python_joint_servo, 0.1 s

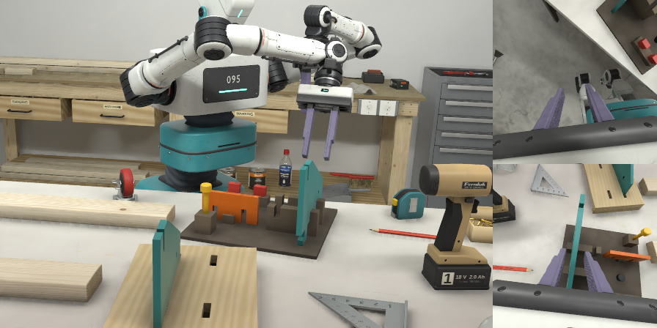R joints 120 -4 -110 73 -82 100 -55, 526 -52 189, 31 -46 -83, -84 -55 0, 40. L joints 122 53 -80 129 128 -104 83, 272 194 229, 0 0 -100, 0 -100 0, 46. Torso joints 330. Base. Camera 1453 -1070 553, -73 63 -28, 65 76 3
right.servo_j([2.090, -0.063, -1.917, 1.271, -1.439, 1.749, -0.967])
right.gripper.move(0.040)
left.servo_j([2.124, 0.930, -1.389, 2.257, 2.236, -1.814, 1.442])
left.gripper.move(0.046)
torso.move(0.330)
base.move(0.000, 0.000, 0.000)

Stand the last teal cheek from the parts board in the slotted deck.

right.servo_j([2.077, -0.054, -1.927, 1.281, -1.450, 1.735, -0.962])
left.servo_j([2.124, 0.928, -1.390, 2.256, 2.236, -1.814, 1.442])
